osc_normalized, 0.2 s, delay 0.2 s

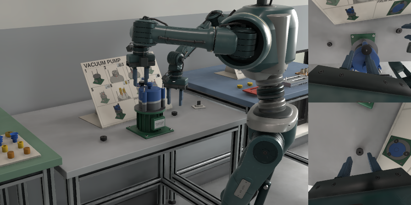R 419 -179 65, 0 -1 -100, 100 3 0, 46. L 492 38 205, 0 1 -100, -71 -70 -1, 36. Base. Camera -210 1540 655, 37 -87 -31, -92 -39 0

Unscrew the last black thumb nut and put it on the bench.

[0.000, 0.000, 0.000, 0.000, 0.000, 0.000, 0.16, 0.062, -0.061, 0.000, 0.000, 0.000, 0.000, 0.35, 0.000, 0.000, 0.000]
